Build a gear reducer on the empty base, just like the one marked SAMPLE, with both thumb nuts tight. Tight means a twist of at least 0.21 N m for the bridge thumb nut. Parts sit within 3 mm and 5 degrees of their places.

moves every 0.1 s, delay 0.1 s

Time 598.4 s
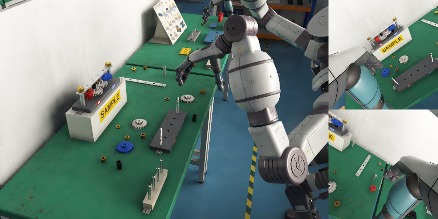C533 R570625649500600499407500537119t521487652i530630654m506630655e647640714 L534636503500600500593500463119t521514652i530370654m506370654e592670434

hold
B500501500
B502504500
B504509500
B506515500
B507519500
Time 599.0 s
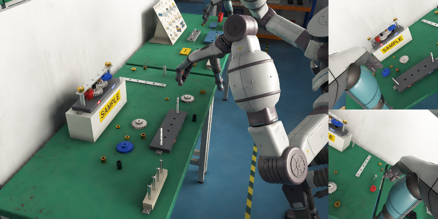C533 R568625648500600499407500537119t521487652i530630654m506630655e645640712 L532635502500600500593500463119t521514652i530370654m506370654e590670431

B509523501
B511527501
B513531500
B514534500
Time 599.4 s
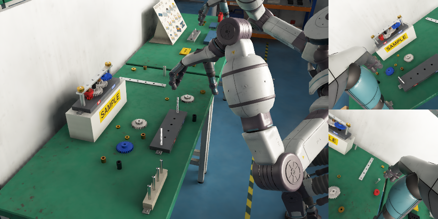C533 R562625641500600499407500537119t521487652i530630654m506630655e639640706 L526635495500600500593500463119t521514652i530370654m506370654e585670425

B514536500
B515538501
B516540501
B516541501
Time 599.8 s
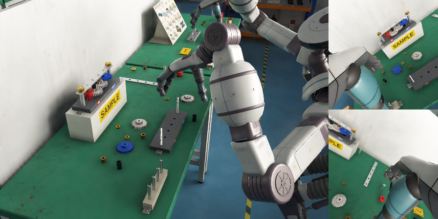C533 R551625629500600499407500537119t521487652i530630654m506630655e629640695 L516636484500600500593499463119t521514652i530370654m506370654e575670414

B516541500
B516540500
B516539501
B516538501
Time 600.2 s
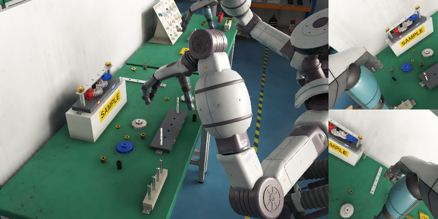C533 R538625614500600500407500537119t521487652i530630654m506630655e613640679 L502636469500600500593500464119t521514652i530370654m506370654e560670398

B515536500
B513534500
B512531500
B511527501
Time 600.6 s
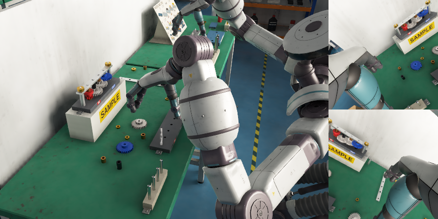C533 R528625604500600500407500537119t521487652i530630654m506630655e605640670 L493636458501600500593499464119t521514652i530370654m506370654e552670389

B509523501
B507518501
B506514500
B504509500
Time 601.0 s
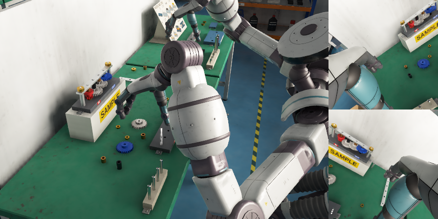C533 R521625596500600500407500536119t521487652i530630654m506630655e598640662 L486636450501600500593499464119t521514652i530370654m506370654e545670381

B502505500
hold
hold
hold
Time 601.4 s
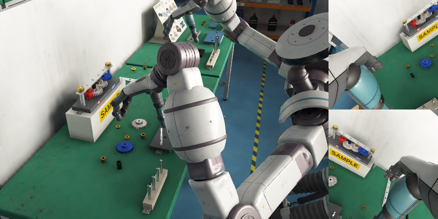C533 R519625594500600500407500536119t521487652i530630654m506630655e596640660 L484636448500600500593499464119t521514652i530370654m506370654e543670379

hold
hold
hold
Li499500500m500504500
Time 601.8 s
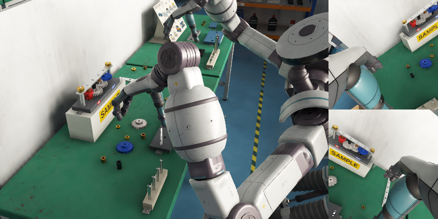C533 R519625594500600499407500536119t521487652i530630654m506630655e596640660 L484636449500600500593500464119t521514652i530370654m506370654e543670379

Li497500500m500529496
Li494500499m501562475
Li493500499m502564452
Lm502542448
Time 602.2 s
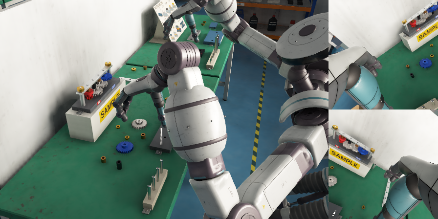C533 R519625595500600499407500536119t521487652i530630654m506630655e596640660 L484636449500600500593500464107t521514652i527371653m506402649e543670379

Lm502516467
Lm501505488
Lm500502493
Lm500501495
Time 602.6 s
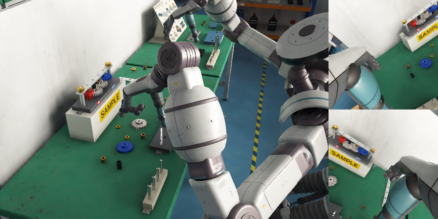C533 R519625594500600499407500536119t521487652i530630654m506630655e596640660 L484636448500600500593500464086t521514652i522371653m508445598e543670379

hold
hold
hold
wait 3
L503509505t500499500i499508502e511498489
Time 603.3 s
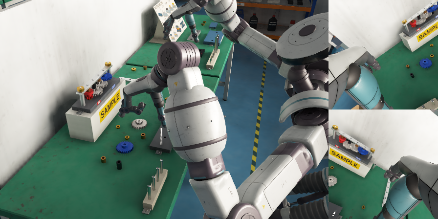C533 R519625594500600499407500536119t521487652i530630654m506630655e596640660 L484636448500600500593500464086t521514652i522371653m508446593e543670379

L506519510500501501500t500496501i499512502e523494478
L511531514501501502500t500493501i500514501e538488467
L513538517501502503500t500490501i500512500e542489466
L515544519502502503500t500489501i500510500e543491468
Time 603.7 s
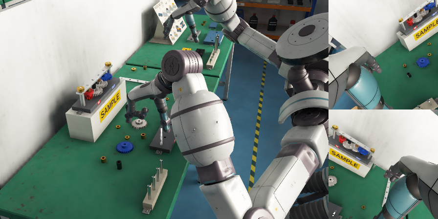C533 R519625594500600499407500536119t521487652i530630654m506630655e596640660 L487646454498600500593502463070t522507653i521386654m508446593e555667369

L514548521502503503500t500489500i500510500e544486470
L513550521503503503500t499489500i500510494e548476471
L513551520503503503500t500489500i502511488e550462472
L513552517502502503500t500491498i502510484e546457478
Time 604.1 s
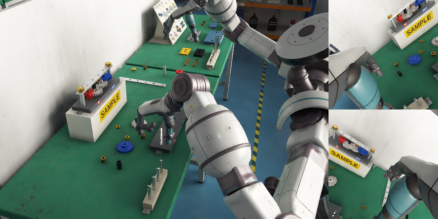C533 R519625595500600499407500536119t521487652i530630654m506630655e596640660 L492664461495600501591505460052t521494653i522399651m508446593e567663361

L511551515502502503500t501490491i503509486
L508548512502502502500t502489485i502509492
L505542509t502490482i501503497
L503533505502501501500t501491488i500503500
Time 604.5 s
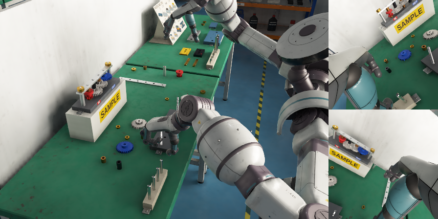C533 R519625595500600499407500536119t521487652i530630654m506630655e596640660 L496683466492600503590509458032t523480642i525411635m508446593e581649354

L502525503t500496494
L501515501t500497498
L501510500
L500505500t500498500
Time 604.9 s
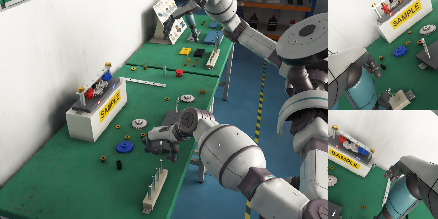C533 R519625594500600499407500536119t521487652i530630654m506630655e596640660 L497692467491600504590510457024t524473633i525413635m508446593e584645354

Lt500499500i500501500
Lt501497500i501503499m500500498
Lt501500500i500500499m500500499
Lt500499500i500499500
L500504500t500497500i500503501m500500501
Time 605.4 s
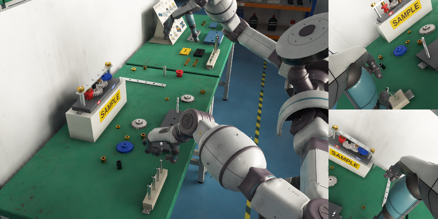C533 R519625594500600499407500536119t521487652i530630654m506630655e596640660 L497693467491600504590510457022t524472633i525414635m508446592e584645354

L501512500500501500500t500495500
L501520500t500495500i501505500
L501524500t500496500i501505500
L500524500i501505500
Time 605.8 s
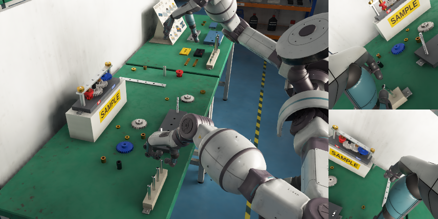C533 R519625594500600499407500536119t521487652i530630654m506630655e596640660 L497698467491600504589510456015t524467633i526418635m508446593e585644353

L500520500t500498500i501505500
L500514500t499498500i500505500
L500508499t500497500i500505500
L500504499t500497500i500505500
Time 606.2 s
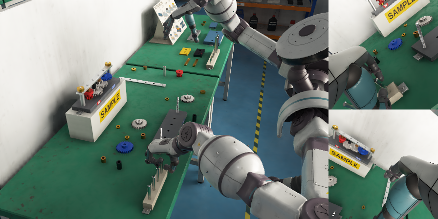C533 R519625594500600499407500536119t521487652i530630654m506630655e596640660 L497706467491600504589510456009t524464633i527424636m508446593e584644354

L500501500t500496500i501505500
Lt500496500i501505500
Lt500496500i501505500
Lt500496500i500505500
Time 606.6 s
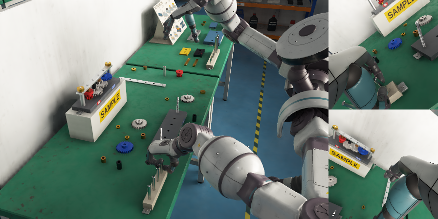C533 R519625594500600499407500536119t521487652i530630654m506630655e596640660 L497706467491600504589510456001t524460634i528430636m508446593e584644354

Lt500500499i500501499
Lt500498498i500502498m500500499
Lt501496497i501504497m500500496
L500499500t501494498
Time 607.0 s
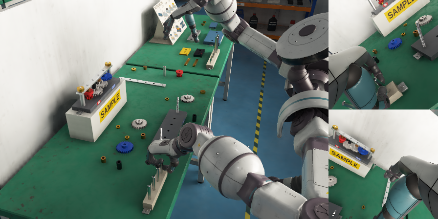C533 R519625594500600499407500536119t521487652i530630654m506630655e596640660 L497706467491600504589510456000t524459633i527432635m508446592e584644354

L500495500i501504498m500500496
L500490500t501494498i501505498m500500496
L500487500m500500496
L500485500m500500496
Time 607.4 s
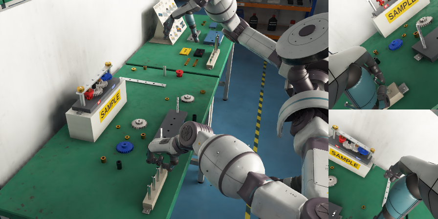C533 R519625594500600499407500536119t521487652i530630654m506630655e596640660 L497704467491600504589510456000t524458633i528432635m509446587e584644354

L500483500m500500496
L501484500
L500486500m500500496
L500490500
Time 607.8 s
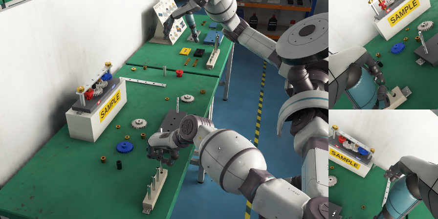C533 R519625594500600499407500536119t521487652i530630654m506630655e596640660 L497697467491600504589510457000t524458633i528433635m509446582e585643353

hold
Lm500499498
hold
hold
L501490500e499505500
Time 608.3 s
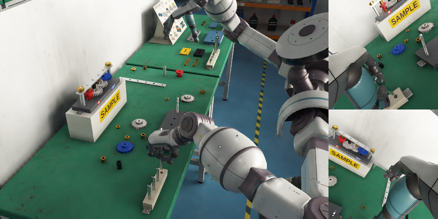C533 R519625594500600499407500536119t521487652i530630654m506630655e596640660 L497696467491600504589510457000t524458633i528433635m509445579e585643353

L501480502e496510500
L501471511500501500500e483523504
L501471521500502499500
L501477530500503499500e450561520
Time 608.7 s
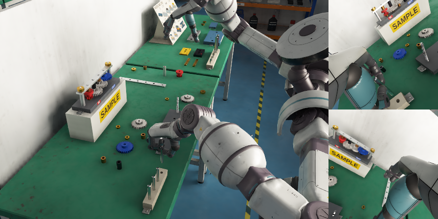C533 R519625594500600499407500536119t521487652i530630654m506630655e596640660 L498687470491599505589510456000t524458633i528433635m509445579e583647354

L501484534500503500500
L502487540500504500500
L503489546500505500500
L503491550500506499500
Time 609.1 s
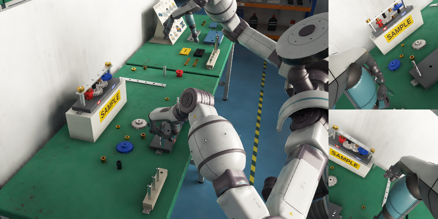C533 R519625594500600500407500536119t521487652i530630654m506630655e596640660 L498680484492599506587510451000t524458633i528433635m509445579e563670364

L503492551499506500500
L503493551499505500500
L503493551500505500500e456513552
L503497550500505500500
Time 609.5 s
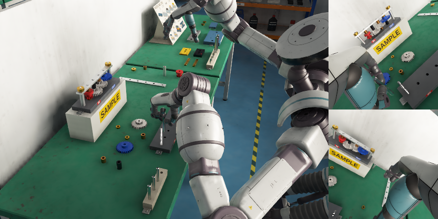C533 R519625594500600500407500536119t521487652i530630654m506630655e596640660 L500677504492600506583510445000t524458633i528433635m509445579e541684385

L503503549500505500500
L503515541500505500500
L502531527
L500541512501502500500
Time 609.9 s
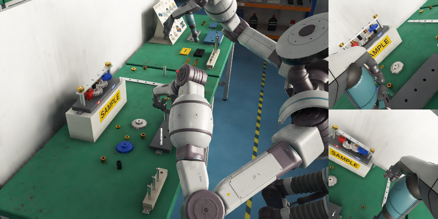C533 R519625595500600499407500536119t521487652i530630654m506630655e596640660 L501680522493600506579509439000t524458633i528433635m509445579e528688404

L500542503
L500534500
L501526500e511517494
L500518500e508514497
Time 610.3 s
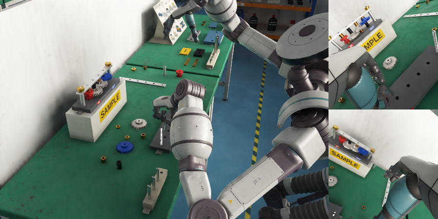C533 R519625594500600499407500536119t521487652i530630654m506630655e596640660 L501696524493600507578510439000t524458633i528433635m509445579e531696402

L500512500
L500507499
hold
hold
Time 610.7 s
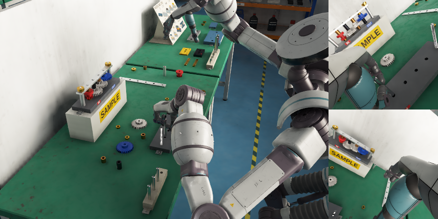C533 R519625594500600499407500536119t521487652i530630654m506630655e596640660 L501700524493600507578510439000t524458633i528433635m509445579e534700401

hold
L499502500
L499504500500500501500
L499505500
L500504500
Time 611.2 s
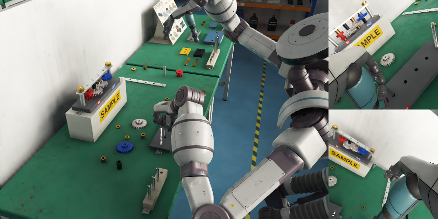C533 R519625594500600499407500536119t521487652i530630654m506630655e596640660 L501701524493599507578510439000t524458633i528433635m509445579e534701400

L500504500
L500505500
L500506500
L500506500
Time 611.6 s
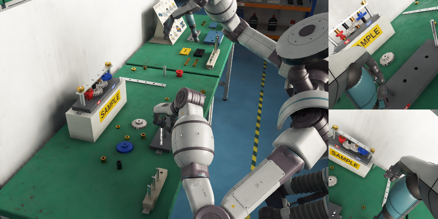C533 R519625594500600499407500536119t521487652i530630654m506630655e596640660 L501703524492599507578510438000t524458633i528433635m509445579e535701400

L500505500
L500505500
hold
hold
